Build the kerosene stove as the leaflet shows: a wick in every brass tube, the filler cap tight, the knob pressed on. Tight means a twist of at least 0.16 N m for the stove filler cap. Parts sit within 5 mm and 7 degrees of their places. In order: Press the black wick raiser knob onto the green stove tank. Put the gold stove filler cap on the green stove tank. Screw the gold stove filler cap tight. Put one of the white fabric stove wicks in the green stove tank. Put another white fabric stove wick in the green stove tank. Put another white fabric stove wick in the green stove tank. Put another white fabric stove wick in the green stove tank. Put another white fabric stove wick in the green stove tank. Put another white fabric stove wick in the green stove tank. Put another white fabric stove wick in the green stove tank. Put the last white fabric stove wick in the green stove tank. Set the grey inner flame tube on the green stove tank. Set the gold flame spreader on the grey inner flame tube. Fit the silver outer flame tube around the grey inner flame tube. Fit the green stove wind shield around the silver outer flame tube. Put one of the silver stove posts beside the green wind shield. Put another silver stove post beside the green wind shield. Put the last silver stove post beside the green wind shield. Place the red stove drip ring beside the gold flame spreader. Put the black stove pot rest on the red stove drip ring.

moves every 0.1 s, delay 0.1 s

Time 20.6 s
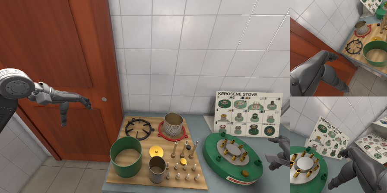C533 R632615318522591536548457577096t515488623i521606624m504606625r487607622l472604602e614613210 L425584343500600501447501415096t515512623i521394624m504394625r487393622l472396602e374586278 E517533

R498499502
hold
hold
hold
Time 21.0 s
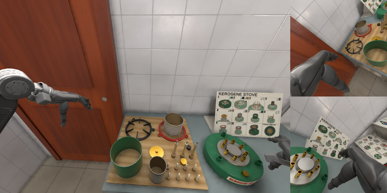C533 R632614318523590536548457577096t515488623i521606624m504606625r487607622l472604602e614613210 L425585343500600500447501415096t515512623i521394624m504394625r487393622l472396602e375587278 E517533

E494506
E476523
E455542
E447549
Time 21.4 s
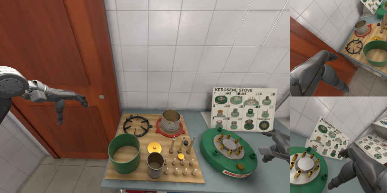C536 R628614325521590537545457579096t515488623i521606624m504606625r487607622l472604602e615612216 L420584340500600501451500413096t515512623i521394624m504394625r487393622l472396602e373586272 E515536

E459538
hold
hold
hold
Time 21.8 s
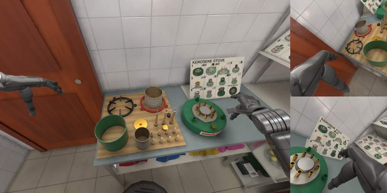C544 R610611346514590540531457585096t515488623i521606624m504606625r487607622l472604602e616609236 L403581327500600501466501406096t515512623i521394624m504394625r487393622l472396602e368583252 E505545

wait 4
Rr500499500
Ri501500500m501500500r500480501l501492504
Ri502500500m502500500r501448487l503463506
Ri502500500r502438457l507439486
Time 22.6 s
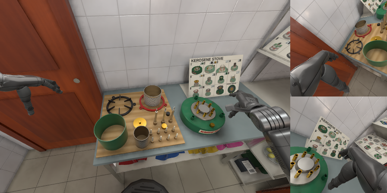C545 R610611347514590540530457585096t515488623i522606624m505606625r488593623l472599605e616609237 L403581327500600501466501406096t515512623i521394624m504394625r487393622l472396602e368583252 E505545

Rr502459447l506448460
Rl504474456
Rr501499488l501496472
Rr501500498
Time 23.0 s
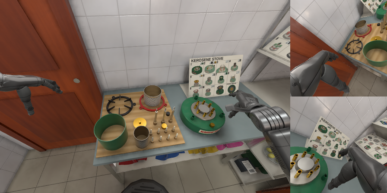C545 R610611347514590540531457585096t515488623i523606624m506606625r490540571l479538571e616609237 L403581327500600501466501406096t515512623i521394624m504394625r487393622l472396602e368583252 E505545

R500498500t500502501i500494501m500497500r500500497l500501496
R498492501t500508501i500489501m500492500
R494485502500499500500t500511501i501486501m500488500
R489487504498496499500t500512501i501488500m500488500
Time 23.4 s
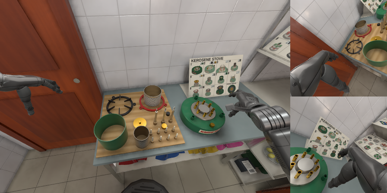C545 R609609347514590540530457585090t515493624i523596626m506601625r490540567l478539560e616609238 L403581327500600501466501406096t515512623i521394624m504394625r487393622l472396602e368583252 E505545

R483495505496491499500t500512500i500489500m500488500
R471508509494484498500t500512500i500489500m500488500
R459517512492478498500t500512500i500488500m500488500
R448524515490473498500t500512500i500488500m501488500
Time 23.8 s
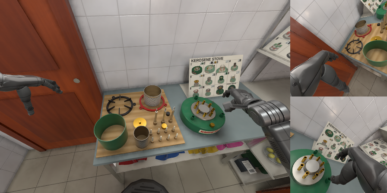C545 R601609349511592537517462591060t515508624i524581626m506585625r490540567l478539560e618607242 L403581327500600501466501406096t515512623i521394624m504394625r487393622l472396602e368583252 E505545

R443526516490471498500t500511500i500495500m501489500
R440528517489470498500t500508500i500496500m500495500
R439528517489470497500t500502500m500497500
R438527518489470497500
